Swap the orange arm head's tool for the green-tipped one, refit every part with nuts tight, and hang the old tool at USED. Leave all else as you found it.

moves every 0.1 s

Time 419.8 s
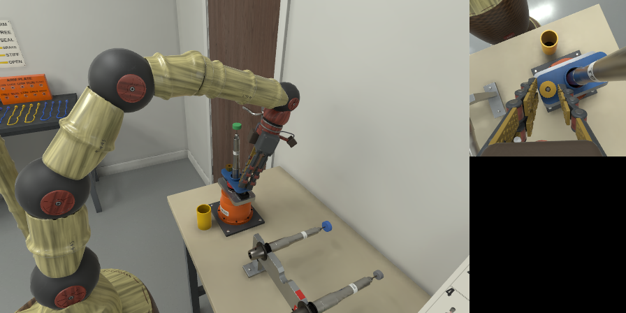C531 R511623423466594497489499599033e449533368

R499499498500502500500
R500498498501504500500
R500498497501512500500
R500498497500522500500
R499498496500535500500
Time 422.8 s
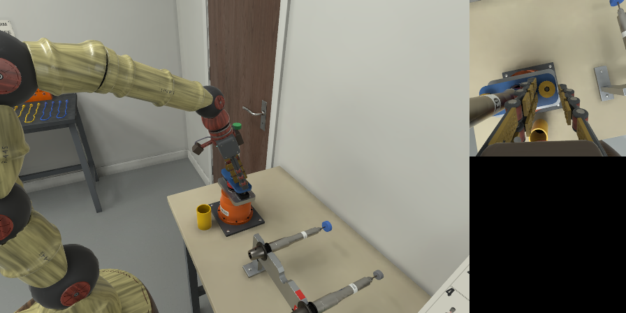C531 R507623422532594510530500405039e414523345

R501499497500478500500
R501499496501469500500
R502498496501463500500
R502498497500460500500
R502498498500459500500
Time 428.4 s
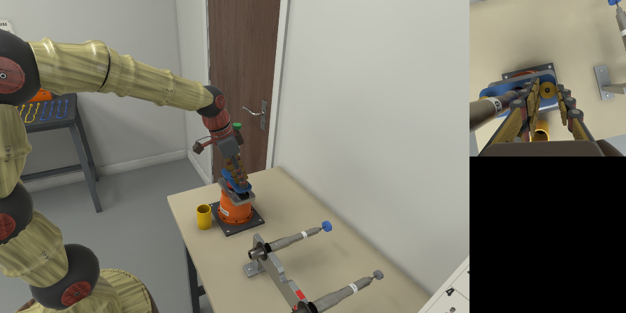C531 R507623422533594509526500404028e415523346

R499498498501497500500
R500498498500491500500
R501498497500482500500
R502498496500472500500
R501499496500465500500
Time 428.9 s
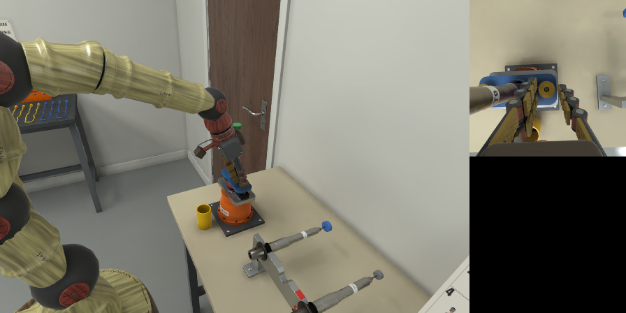C531 R507623422531594515544500410034e413523344

R501499497500461500500
R502499497500459500500
R503498497500458500500
R503499498500456500500
R502499498500453500500
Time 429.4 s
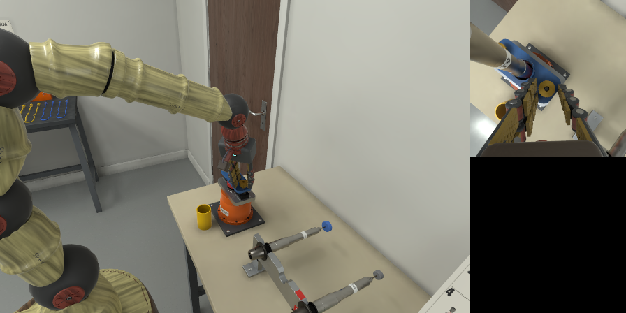C531 R508623421511594533595500467034e417523346

R502499498500450500500
R503499499501449500500
R503499500500448500500
R502499500500448500500
R502499501500448500500
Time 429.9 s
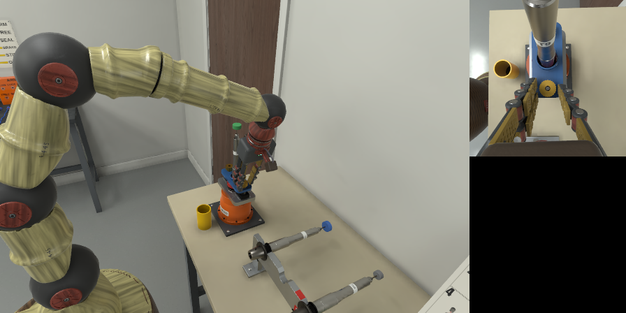C531 R510623421482594529584500554034e434526354

R501499501500448500500
R501499502500447500500
R500498502500448500500
R500499502500454500500
R499499502500463500500
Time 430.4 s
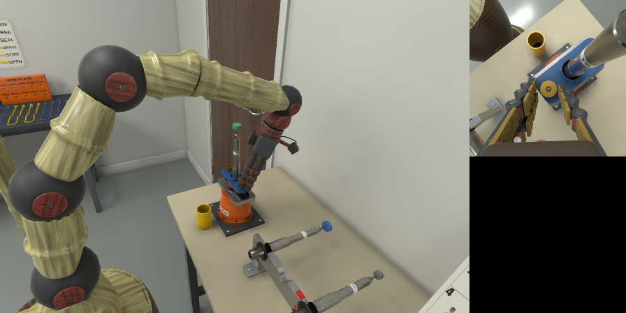C531 R511623422466594504510500600034e448532365

R498499501501476500500
hold
R499498498500498500500
hold
hold
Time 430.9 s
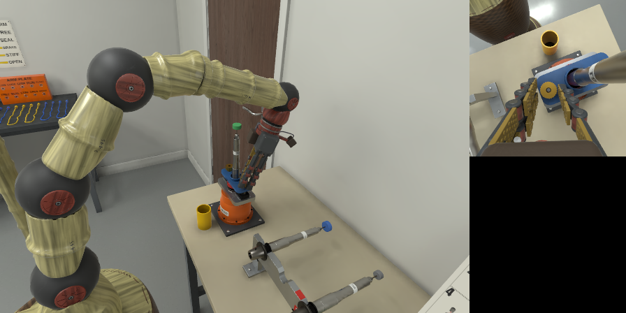C531 R510623423466594497488499599034e449533368

R500499500500501500466
hold
R500499499501501500500
R500498498501504500500
R500498497500512500500
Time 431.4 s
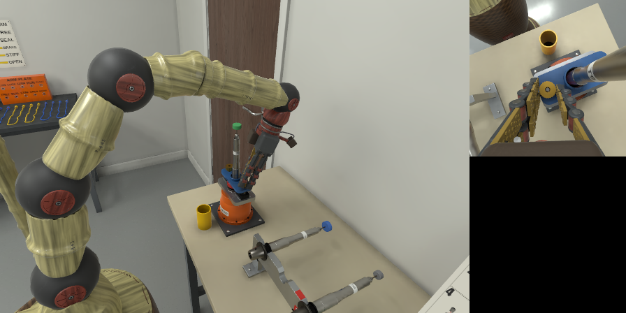C531 R511623423466594498491499600027e449533368

R500498497500522500500
R499498496500535500500
R499498496500546500500
R498498496500551500500
R498498496499552500500
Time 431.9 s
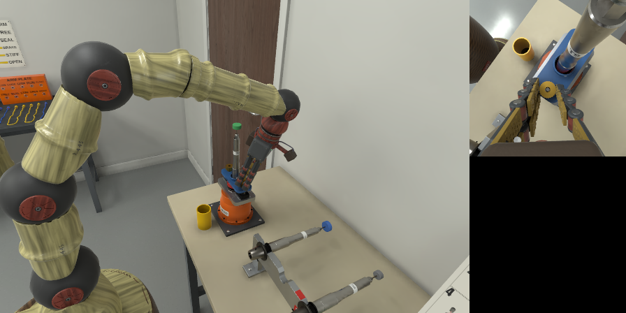C531 R510623422472594520553498585026e442529359

R497498497499551501500
R497498497499551501500
R497498498499551501500
R497498498500552501500
R497498499500550501500
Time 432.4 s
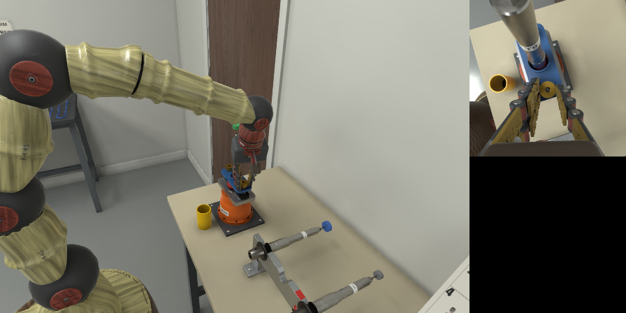C531 R509623421498594535600499509026e424524349

R497498499500549501500
R497498499500547502500
R497498499501544502500
R497497499501542501500
R498497500501542501500
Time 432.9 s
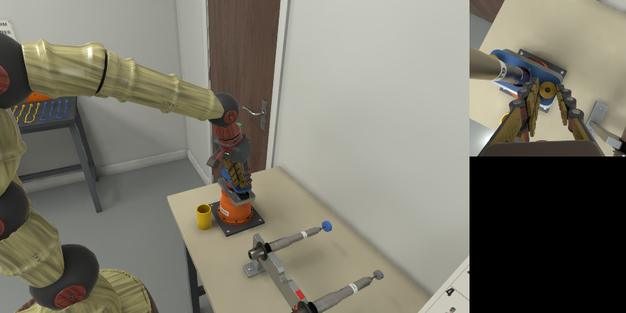C531 R508623422523594526576499435027e414523344

R498497501501542501500
R498497500501537501500
R499497500501531501500
R499498499502521501500
hold
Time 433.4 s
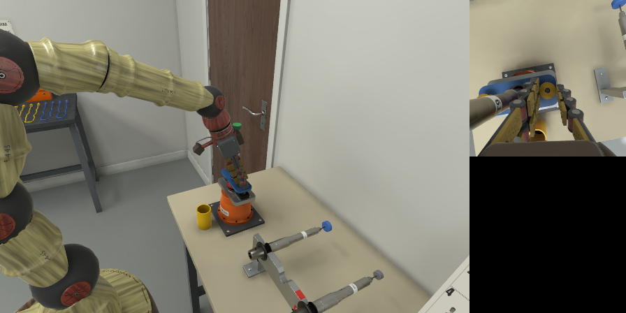C531 R507623422533594510531499405026e415523346

hold
hold
R498498498500501501514
R498498498500501501508
hold
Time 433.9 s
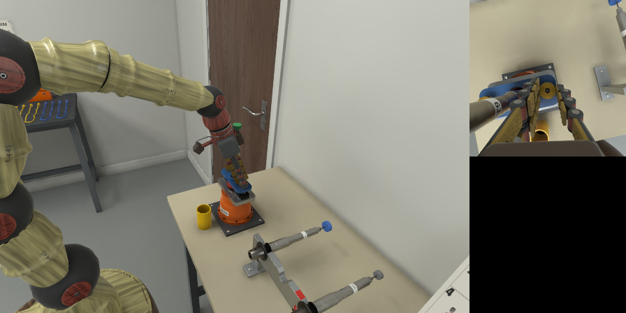C531 R507623422533594509526500404025e415523346

hold
hold
R500498499
R501498499
R501494498
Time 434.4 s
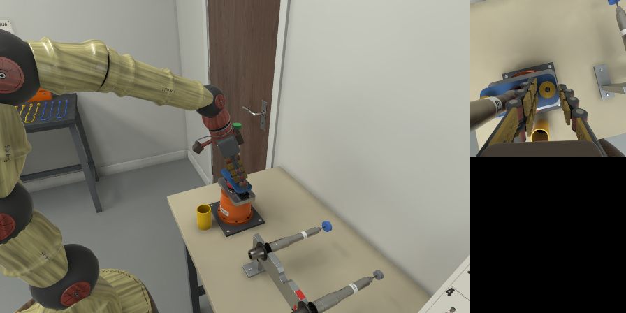C531 R507623422533594509526500403034e415523346

R501487496
R502476493
R504470490
R505473489
R504481490
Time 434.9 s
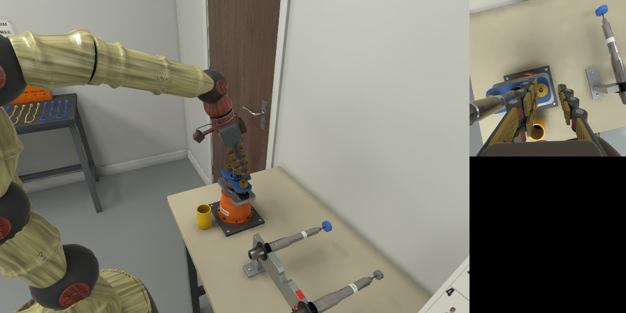C531 R509612419533594510526501404034e412522343

R502491494
hold
hold
R496500495500500499536
R491502489501500498500
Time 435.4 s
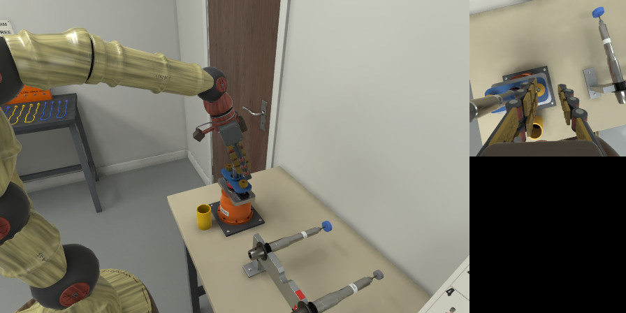C531 R508611417533594509526500404034e411522342

R484506480501500497500
R477510474501500496500
R469515474502500495500
R463518478502500494500
R459519488502500494500
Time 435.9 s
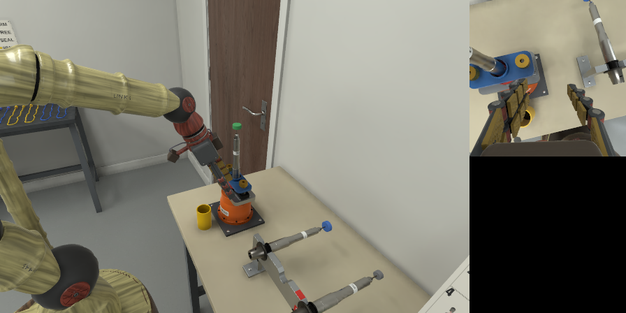C531 R493619406542590512526501403069e397525328

R457521499501500494500
R455522510501500494500
R454523515502499494500
R455523517502499495500
R459523516502500496500
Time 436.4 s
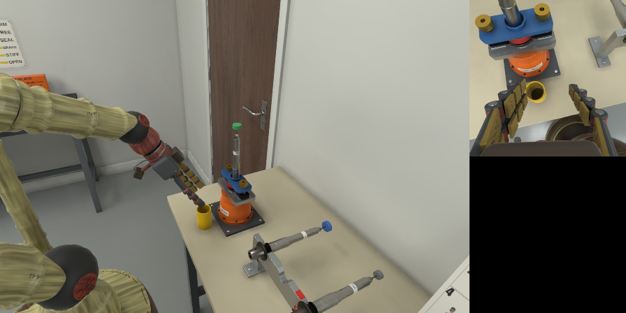C531 R471631413552584514526499403070e399529315

R468523515502500497500
R480522512502499498500
R493520508501499499500
R502516504
R505511502
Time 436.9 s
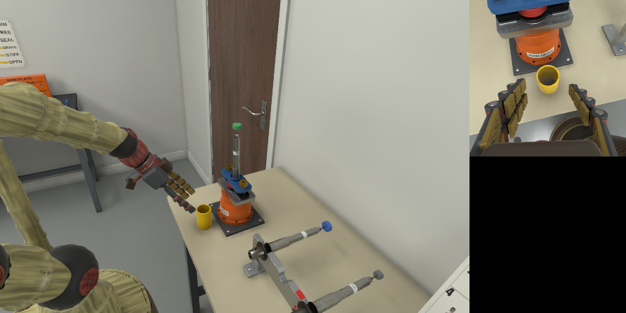C531 R465641418555582515526500404070e406530321

R504506500
R502502499
hold
hold
hold
R501501499
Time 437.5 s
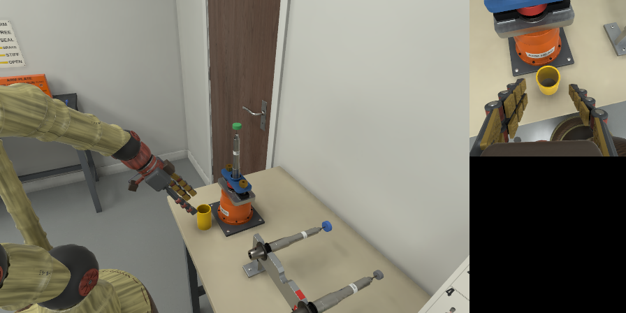C531 R466643418555582515527500404070e406530323

R504504500
R507509500
R510513501
R512517501
R513518502
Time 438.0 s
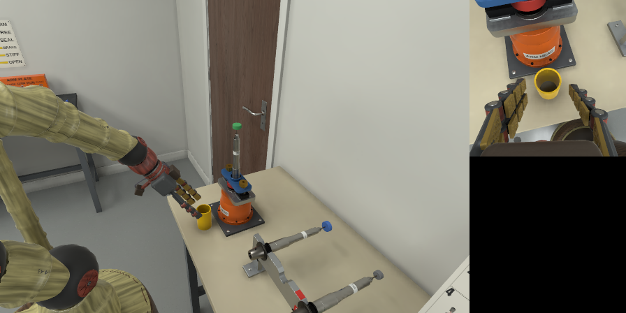C531 R470649419555582515526500404070e406530329

R512516502
R511513502
R508510501
R505507500
R503504499
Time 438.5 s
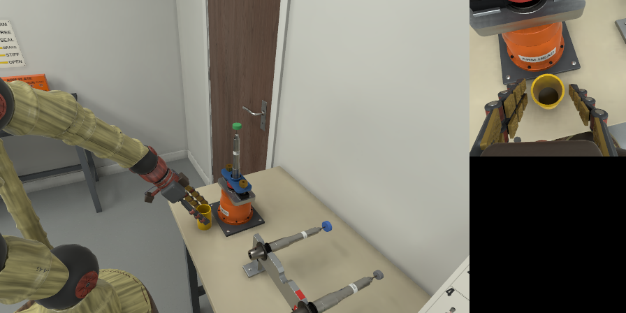C531 R475656421555582515526500404070e408532336

R502501499
hold
R500499499
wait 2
R500499499500501500466
hold
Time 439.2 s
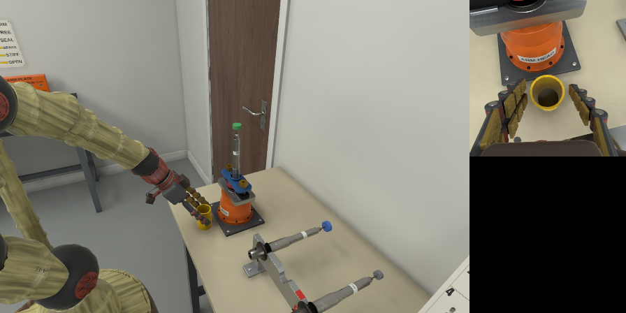C531 R476657421555582515526500403070e409532337

hold
hold
R499498498
hold
hold
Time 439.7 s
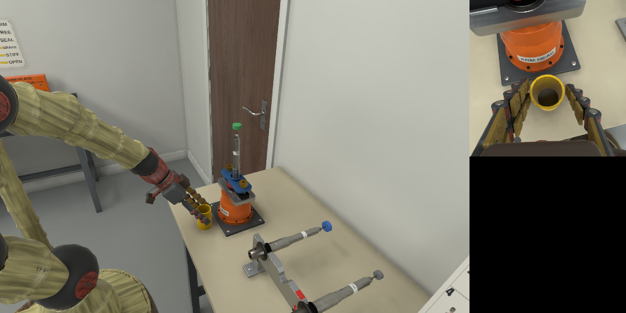C531 R476657421555582515526500403054e409532337

hold
hold
hold
hold
hold
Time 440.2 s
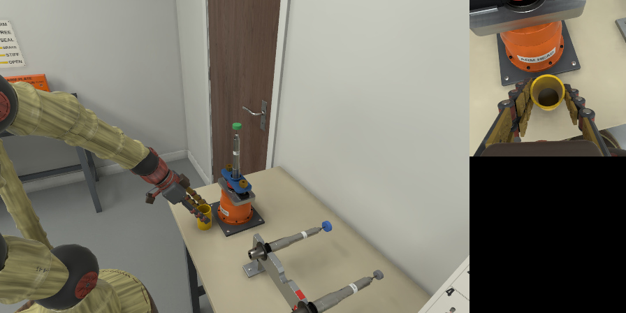C531 R476657421555582515526500403047e409532337

R500497499
R500494499
R501485500
R503473500500499499500
R505458502500498500500
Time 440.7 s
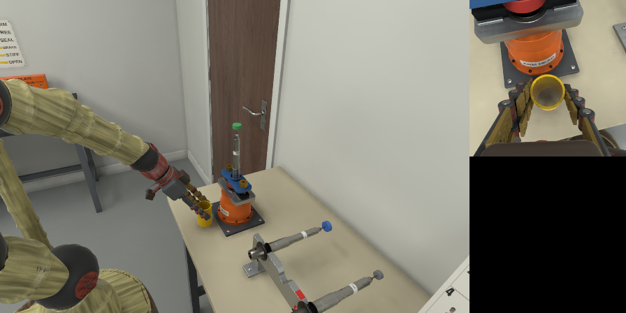C531 R476652421555582515526500404047e407531334

R507446502500497500500
R508437503500497500500
R509433504500497499500
R510430505500497500500
R510430505500497500500
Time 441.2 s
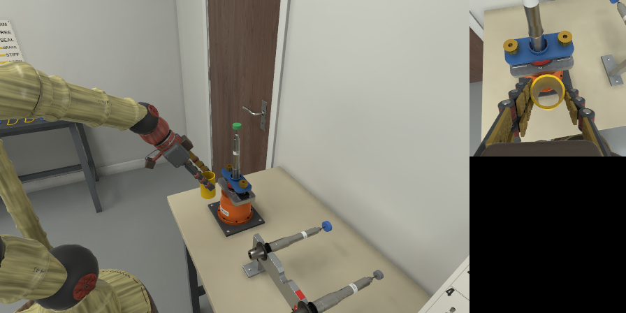C531 R480621423554582519532500405047e401527322

R510430504500497500500
R510431504500497499500
R510430504500497499500
R510430504500497499500
R512432505500497499500
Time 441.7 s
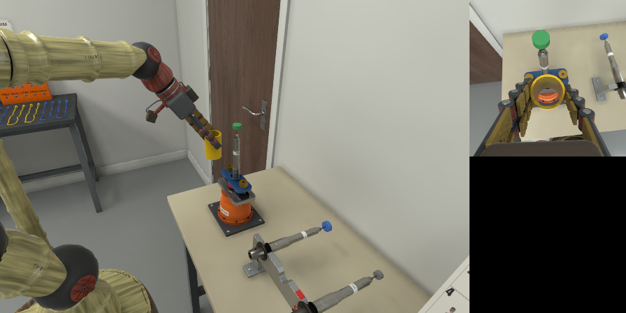C531 R485586426553582522538500408047e398524319

R515436506500497499500
R520447509500497500500
R527461513500497500500
R531478514500498499500
R529492513501498499500
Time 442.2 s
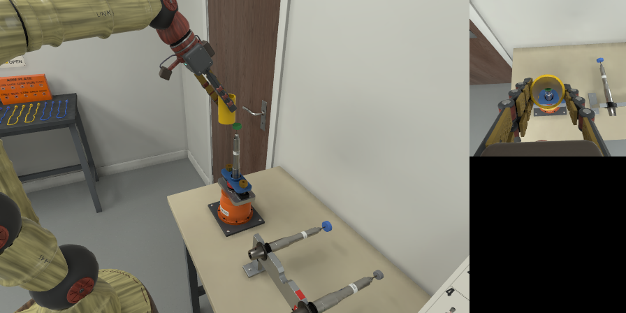C531 R496562431551583524543500410047e402521330

R521500509
R511503503
R503502500
R500501498500500499500
hold
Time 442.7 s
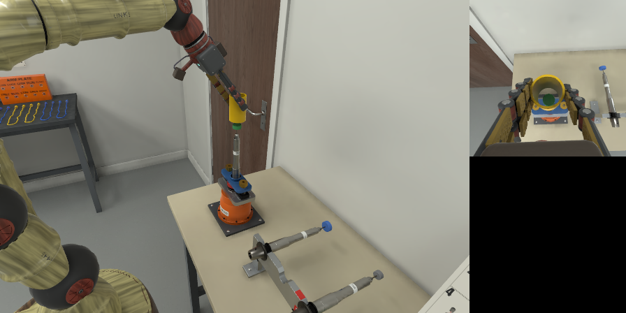C531 R502563434552582526544500410047e404521333

hold
hold
R500500499
R499503498
R499510498500500501500
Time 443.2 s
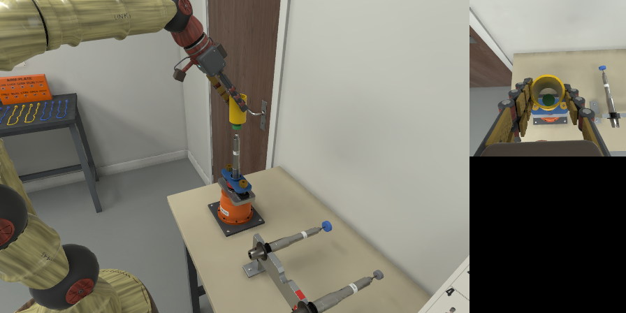C531 R502565434552582526544500410047e404521333

R499517498
R500526499
R500535498
R499543498
R499548498
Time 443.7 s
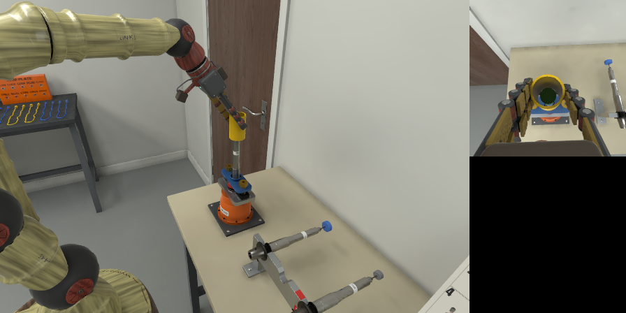C531 R502580434551582525544500410047e404522333

R499552498
R499552498
R499548498
R499541498
R499529498
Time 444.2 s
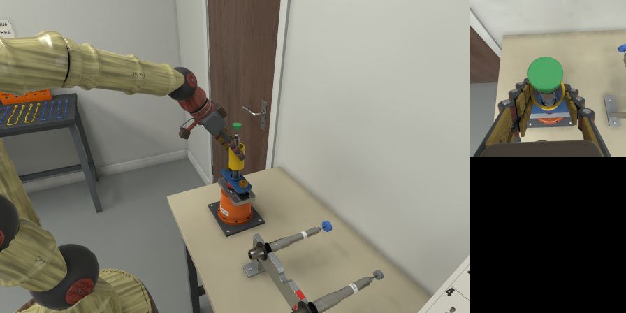C531 R502606434551582525544500410047e406523336

R499519498
R499511499
R499510499
R500508498
R500507498
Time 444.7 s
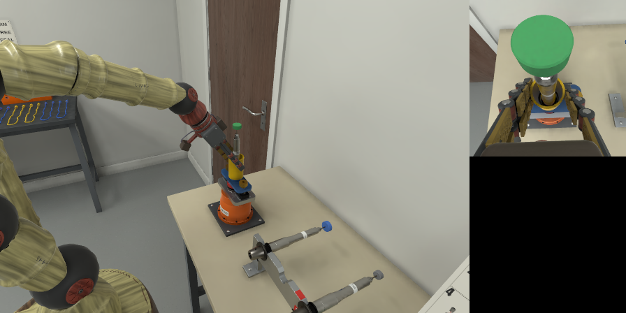C531 R502614434551582525544500410047e407524337

R500505499
R500503499
hold
hold
R500500499500500500514
hold
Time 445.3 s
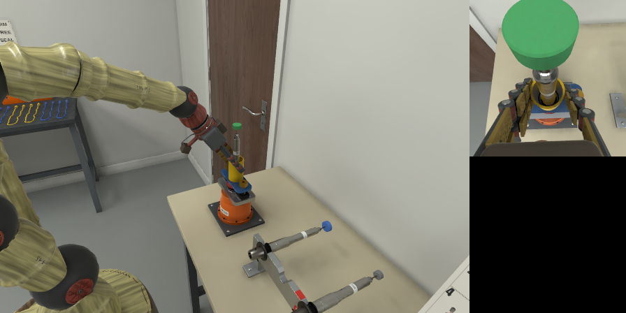C531 R502616434551582525544500410047e408524338

hold
hold
hold
hold
hold
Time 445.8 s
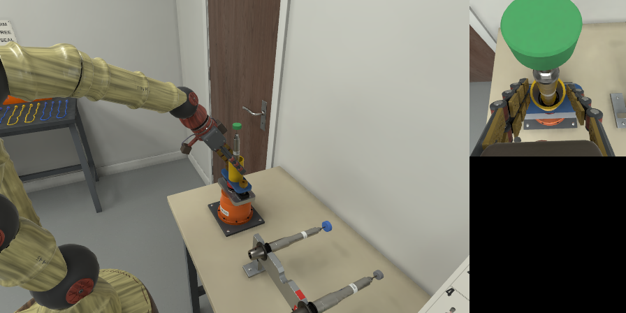C531 R502616434551582525544500410061e408524338

R499498498
R499497498
R498495497
R494489496
R489482493
R484473491
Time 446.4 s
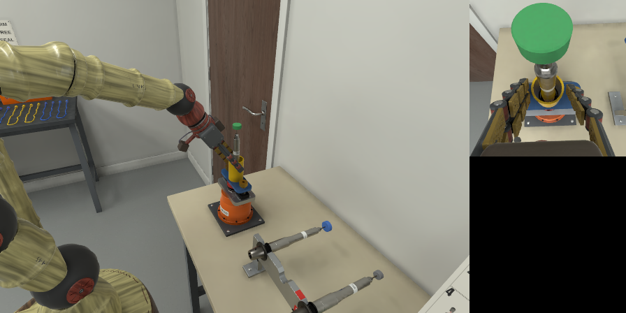C531 R500613433551582525544500410061e406524335

R480467489
R477461487
R475457486
R473454485
R472452485
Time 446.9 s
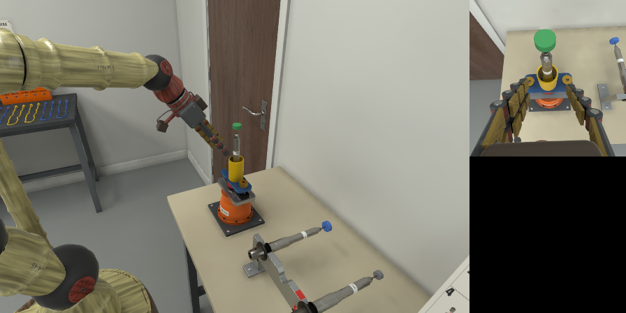C531 R489596428552582526544500410061e398525321

R472453485
R473455485
R477462487
R484472491500500501500
R491484495
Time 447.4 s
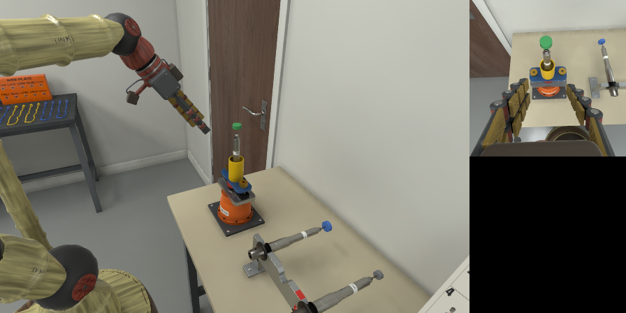C531 R475574421551582526544500410061e395526310

R497492497
hold
hold
R499499499
hold
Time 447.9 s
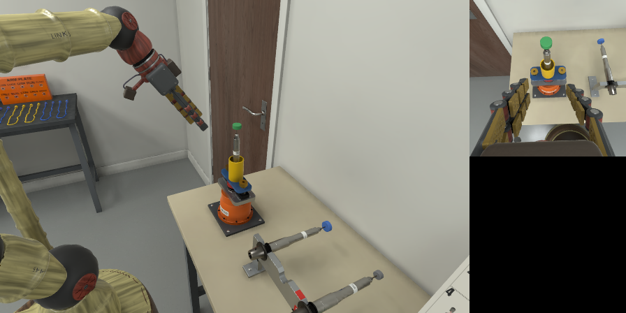C531 R474572421551582526544500410061e395526309

hold
hold
hold
hold
hold
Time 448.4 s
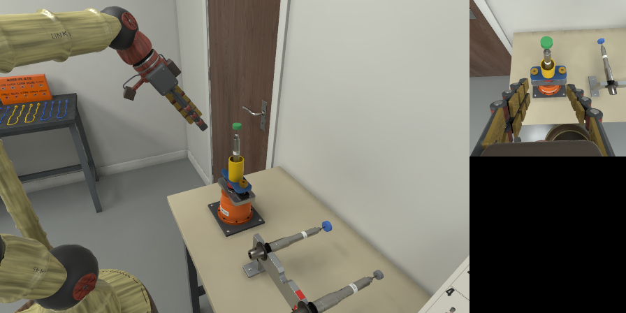C531 R474572421551582525544500410061e396526309

hold
hold
hold
hold
hold
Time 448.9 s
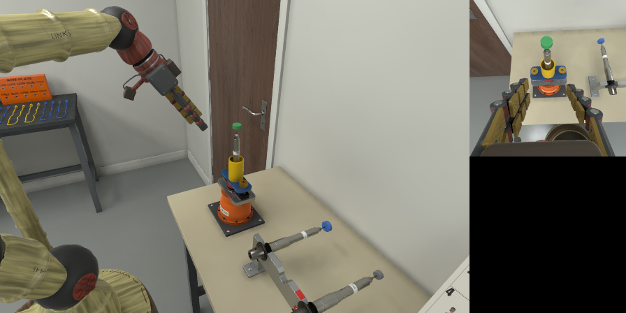C531 R474572421551582525544500410061e396526309

done
